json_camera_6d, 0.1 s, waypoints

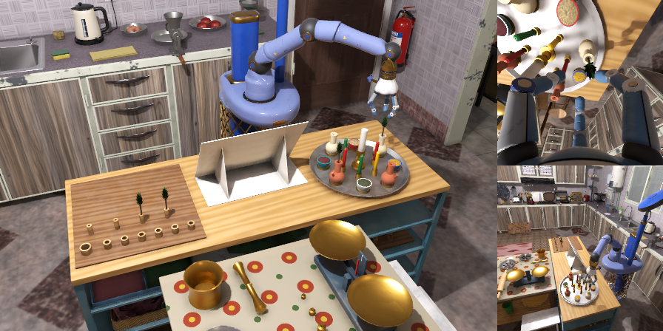R 550 -218 1913, 3 85 52, 100 -6 4, 52, tips 0 -34 146, 29 17 147, -29 17 147. Base. Camera 1176, 0 -81 -59
{"arm": {"position": [0.550, -0.218, 1.913], "rotation": [-0.068, -0.518, 0.853, 0.997, -0.063, 0.041], "gripper": 0.052, "thumb": [0.000, -0.034, 0.146], "index": [0.029, 0.017, 0.147], "middle": [-0.029, 0.017, 0.147]}, "base": [0.000, 0.000, 0.000]}

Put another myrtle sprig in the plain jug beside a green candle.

{"arm": {"position": [0.492, -0.228, 1.860], "rotation": [-0.067, -0.521, 0.851, 0.997, -0.060, 0.042], "gripper": 0.052, "thumb": [0.000, -0.034, 0.146], "index": [0.030, 0.016, 0.146], "middle": [-0.030, 0.017, 0.147]}, "base": [0.000, 0.000, 0.000]}
